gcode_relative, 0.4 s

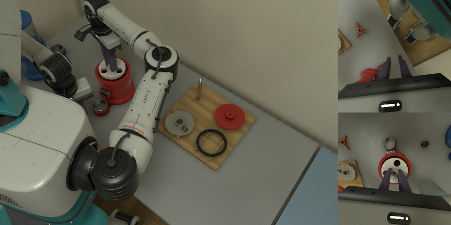R 515 30 155, 0 0 -100, 55 83 0, 24. L 272 31 136, 0 0 -100, -75 67 0, 28. Base. Camera -147 -428 996, 53 19 -83, 33 -94 0

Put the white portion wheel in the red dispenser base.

T1 G91 G1 X0.4 Y-0.9 Z-9.2 A0.0 B0.0 C0.0 S0.0
